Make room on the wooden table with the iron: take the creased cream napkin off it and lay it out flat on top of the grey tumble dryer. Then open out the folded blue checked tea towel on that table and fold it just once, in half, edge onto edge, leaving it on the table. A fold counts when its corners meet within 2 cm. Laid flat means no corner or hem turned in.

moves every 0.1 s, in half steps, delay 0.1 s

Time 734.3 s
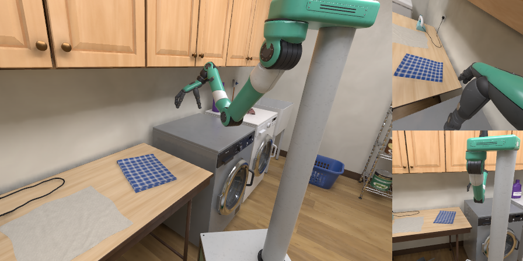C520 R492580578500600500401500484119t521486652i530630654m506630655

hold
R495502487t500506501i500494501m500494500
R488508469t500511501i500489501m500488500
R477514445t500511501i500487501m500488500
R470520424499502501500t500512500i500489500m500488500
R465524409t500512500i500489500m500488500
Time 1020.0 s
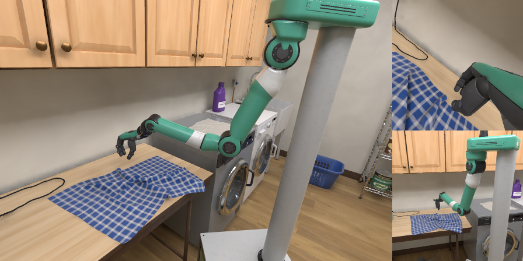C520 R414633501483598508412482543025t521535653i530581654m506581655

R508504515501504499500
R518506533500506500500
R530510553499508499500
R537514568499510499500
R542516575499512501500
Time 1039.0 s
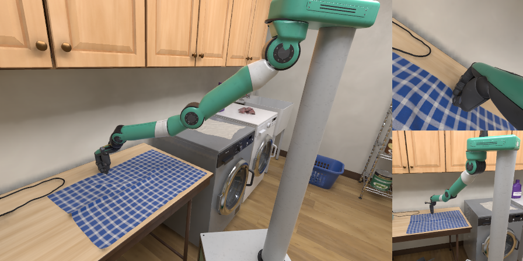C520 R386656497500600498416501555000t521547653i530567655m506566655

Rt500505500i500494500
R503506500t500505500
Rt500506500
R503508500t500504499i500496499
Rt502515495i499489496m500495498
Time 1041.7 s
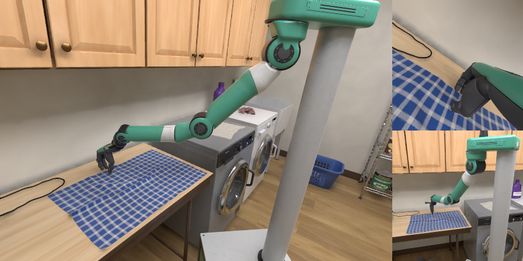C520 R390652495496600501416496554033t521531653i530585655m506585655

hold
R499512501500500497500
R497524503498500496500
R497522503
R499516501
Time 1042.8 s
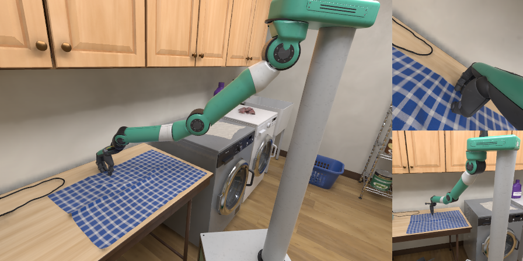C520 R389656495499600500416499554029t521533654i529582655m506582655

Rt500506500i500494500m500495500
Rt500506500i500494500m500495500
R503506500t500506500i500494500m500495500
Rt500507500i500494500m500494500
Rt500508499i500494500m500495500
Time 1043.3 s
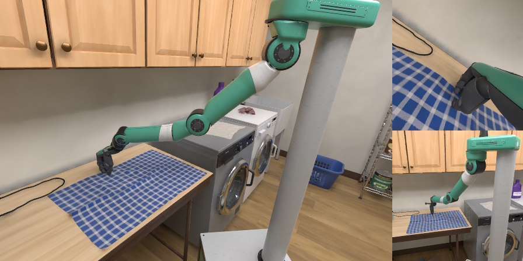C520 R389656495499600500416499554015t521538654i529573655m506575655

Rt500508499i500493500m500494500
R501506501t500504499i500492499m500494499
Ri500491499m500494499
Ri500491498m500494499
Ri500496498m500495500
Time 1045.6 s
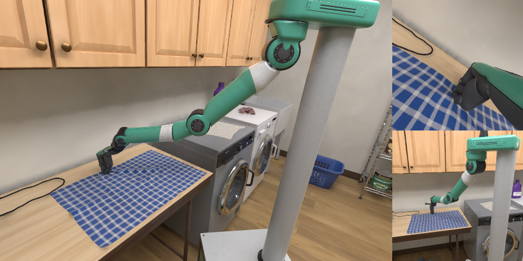C520 R390657495498600500416499554000t520551652i531559654m506558652

R504484498i497480490
R503474497
R504474496
R503474497
R503478497
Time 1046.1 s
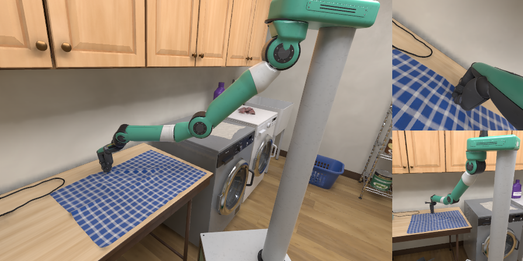C520 R391651494498600500416498554000t520551652i530560654m506558652

R504488498
Rt505526489i498484492m500497498
hold
Rt505527488i498484491
Rt505527488m501495497
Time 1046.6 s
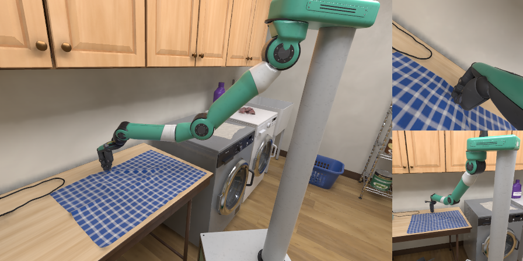C520 R391649494498600500416498554000t521552651i534559654m506559652

R500496500t503519492i497488494m500497499
R504482496500502500500t504511495i503491496m500499500
R508466491t503504498i503495498m499502501
R512454490500502500500t501496500i500501500m499504501
R515452490499502499500t500495501i500502501m499504502
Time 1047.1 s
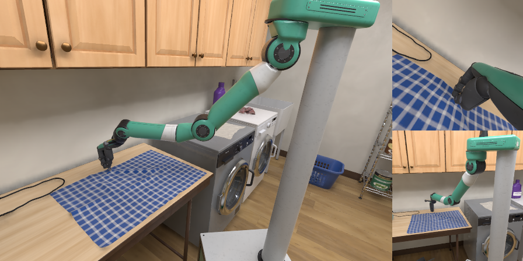C520 R392644493498600500416498555000t520552651i531563654m505561653

R512458490499502499500
R508468491500502500500t501498500
R504484496t502511496i499492497m501496498
Rt504524490i498484492m502492495
Rt504527488i498481490m502491494
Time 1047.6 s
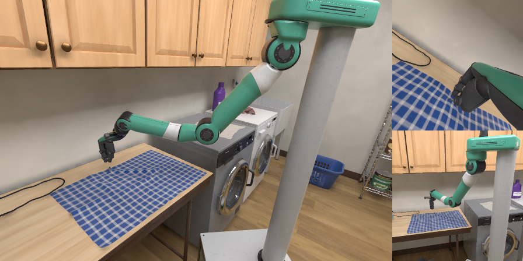C520 R395635491498600500417498556000t520551650i531563654m505563654

Rt503518493i499488494m501495497
R500500503500502500500t503512495i500490496m500497499
R499506510500512500500t503501498i503499499m499505501
R498514517500520500500t500483502i501517502m499518502
R496518518500524500500t500472503i502523503m499521503
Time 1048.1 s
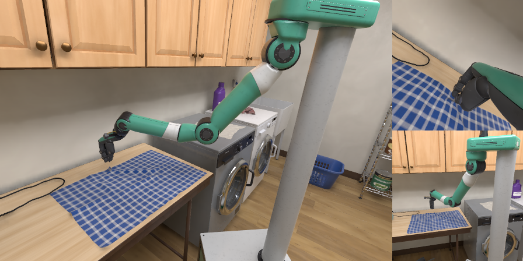C520 R395636492498600500421498561000t520553649i532564654m505564653

R498520520500526500500i500523502m501516501
R496520521501524499500i498513500m501512500
R496518521501524499500t501496500
R498518520500526500500t501500500
R498518520501526501500t501501501m500501500
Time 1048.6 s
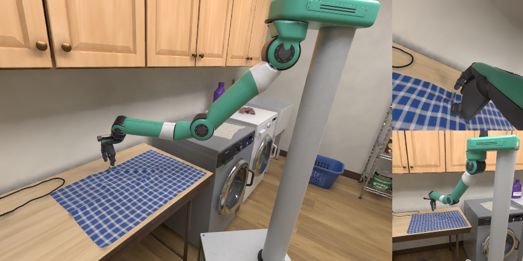C520 R394642498499600500438499578041t520527652i531589656m505588655

R496518518503522500500i500499500
R498514514501518499500i499499499
R500506508500512500500
Rt501501500i499499499m501499499
hold
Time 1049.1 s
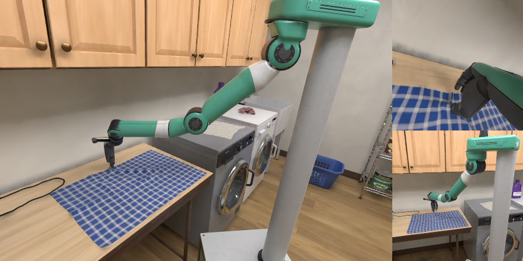C520 R394646502498600501452499588040t521528653i530588655m505588655

Rm500499500
R497502500
R494514503499500499500
R493526507
R493532507496500499500
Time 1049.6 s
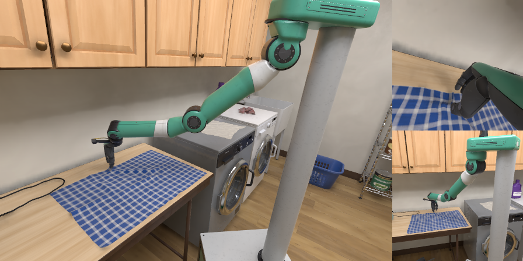C520 R393649503499600500452500588038t521528653i530587654m505587655

R492530506
R496522504
R500516503
R499516501
R500514500
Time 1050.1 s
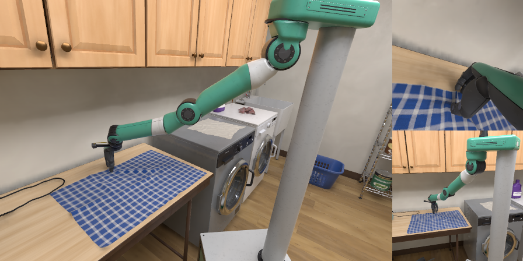C520 R392655504500600498452501588038t521528653i530587654m505587655

R500506500
hold
hold
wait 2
R500502500m501501500
R501504499501500501500
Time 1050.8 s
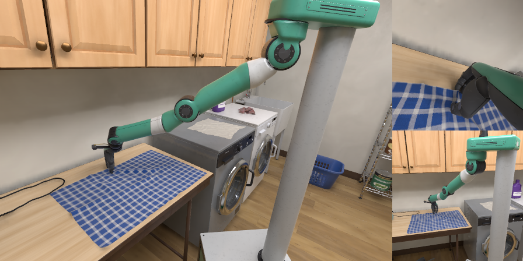C520 R392656504499600499452501588038t521528653i530587654m506587654

R501504499
R501504499m500501500
R500506500
hold
hold
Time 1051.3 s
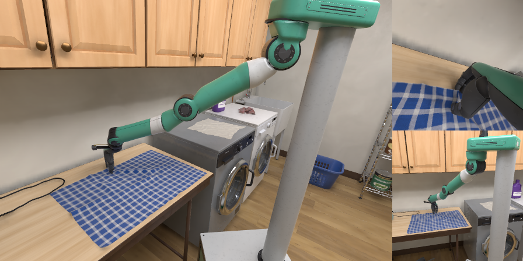C520 R391656504499600499452500588038t521528653i530587654m506587654

hold
Rt501503500i500497500m500498500
Rt501504500i500496500m500496500
Ri500496500
Rt501504500i500496500m500496500
Rt500504500i500496500m500496500
Ri500496500
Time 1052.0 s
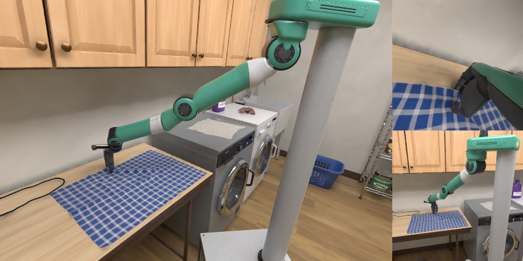C520 R391656504499600499452500588030t521531653i530582654m506583654

Rt500504500i500495500m500496500
Rt500505500i500495500m500496500
Ri500495500
Rt501505500i500495500m500496501
Rt501506500i500495500m500496501
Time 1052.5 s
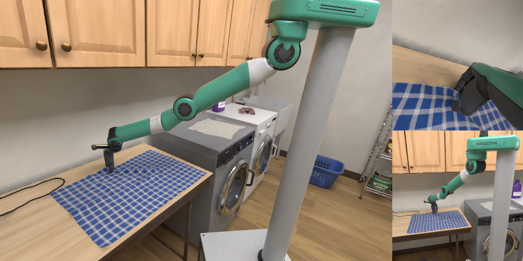C520 R391656504499600499452501588020t521535653i530575655m506577654

Ri500495500m500496500
Rt500506500i500495500m500495500
Rt500506500i500495500m500495500
Rt500507500i500494500m500495500
Rt501508499i500494500m500495500
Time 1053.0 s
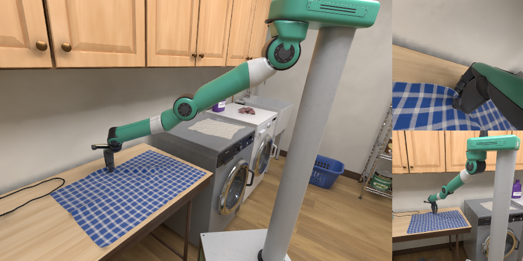C520 R391656504499600499452501588008t521540654i530568655m506570655

Rt501509499i500494499m500495500
Rt501509499i500495499m500495500
R504506501t501504499m500495500
Rt501511497i500493498m500497499
R506506500t503524492i499484494m500493497
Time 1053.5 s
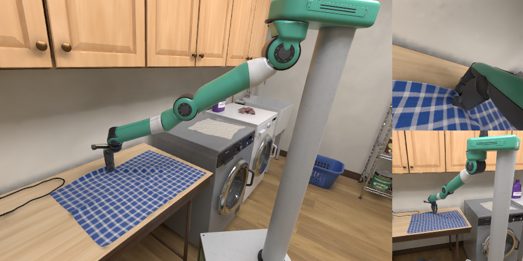C520 R391656504499600499452500588000t521543655i530564655m506563655

Rt504536486i498477490m500490494
Rt505538484i498476489m501489494
Rt505538484i498476489
R503508500
hold
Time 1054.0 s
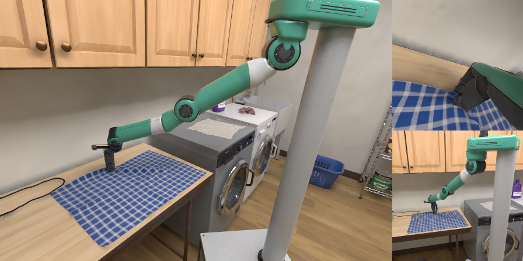C520 R391656504499600499452500588000t521544654i530563655m507562654

R504506501
hold
hold
hold
R506490497503498500500
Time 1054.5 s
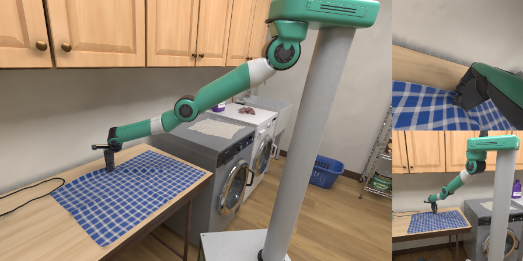C520 R391656504499600499452500588000t521544654i530563655m507561654

R510474495504498501500
R515458490506498503500
R521442484507498504500
R532434475507498504500
R540432469509496503500t505536484
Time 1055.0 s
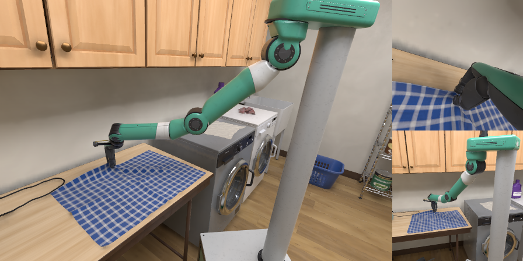C520 R395645501496600504451495587000t520546654i530563655m507555651

R548436463509496503500
R557440457509496505500
R564448453509496505500
R568458449509496503500
R572470447509498503500
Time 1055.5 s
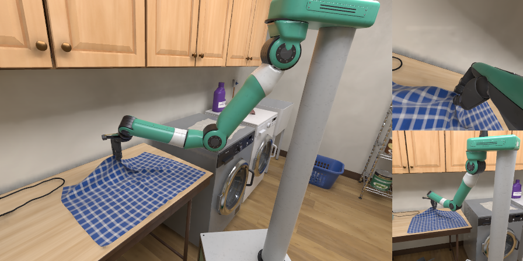C520 R410629490491599512448485584000t520546654i530563655m507555650

R576482445509498505500
R578490444509498505500
R578496444509498503500
R576504443509496503500
R576510445507496504500
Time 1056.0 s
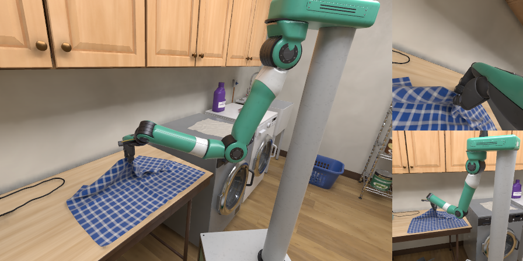C520 R430625475486597520446476581000t520546654i530563655m507555650

R575516447509498505500
R573522446509498505500
R571530448507498504500
R568536454507498504500
R561540459507498504500
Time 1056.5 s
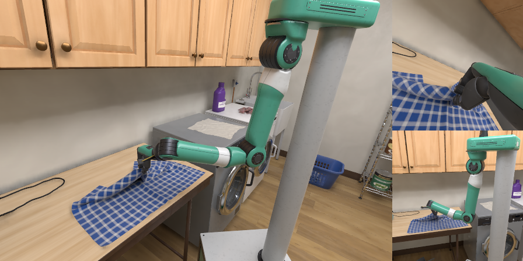C520 R450631460480594527446466577000t520546654i530563655m507555650

R554544463507498504500
R546548466506498503500
R539550471504500501500
R532552478501500501500
R528550482501500501500
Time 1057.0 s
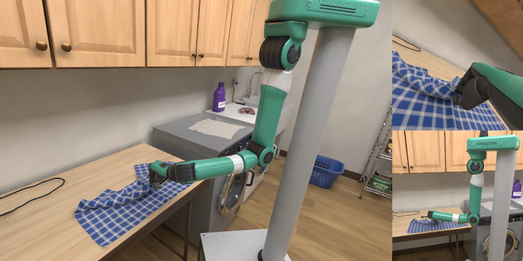C520 R463644451476591533446459574000t520547654i530563655m507555650

R524546484501500501500
R518538487501500501500
R511526491
hold
R500502500
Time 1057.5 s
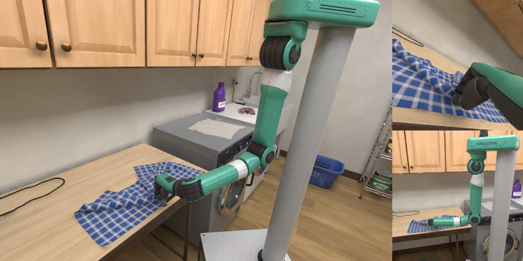C520 R468654447474590534447457573000t520547654i530563655m507555650

R500500500500500500500
hold
hold
hold
R500498500t505530488i499481492m500502500
R501496499t502508496i500500499m499513503
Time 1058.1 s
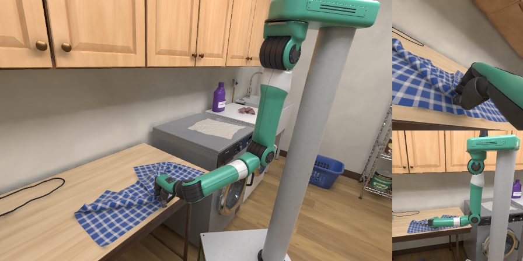C520 R468654447474590534447457573000t520547654i529563655m507555650

R504494498t502487499i501520500m499529505
R504492498t503481500i503524500m499533506
R504488498t502475501i501523500m499526502
R504484496t500487500i500513499m500510499
R503472497497500497500t500496500i500504499m500502499
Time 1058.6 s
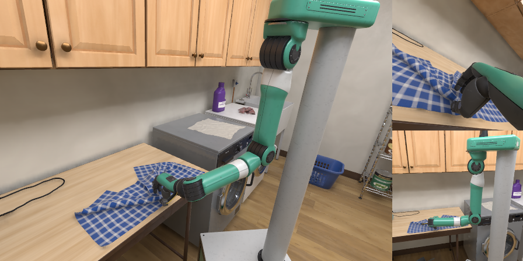C520 R469651446474590534447457573044t521526653i530589655m506591655

R500460497494500495500m500499500
R494444497491500492500i500499500
R486434498490502490500
R463438498487502488500
R438450499484502488500
